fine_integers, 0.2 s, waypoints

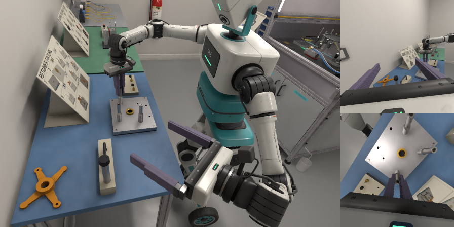R 521 -117 98, 0 0 -100, 77 63 0, 15. L 396 435 344, 73 -68 -7, -68 -73 2, 128. Base. Camera 445 761 709, -17 -75 -64, -99 13 11
52054,-11712,9844,13437,28373,-29,1540,39629,43480,34372,18572,-7064,17166,12800,0,0,0

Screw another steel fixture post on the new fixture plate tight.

52031,-11599,9857,19693,24456,-36,29,39626,43501,34358,18579,-7042,17189,12800,7,0,0
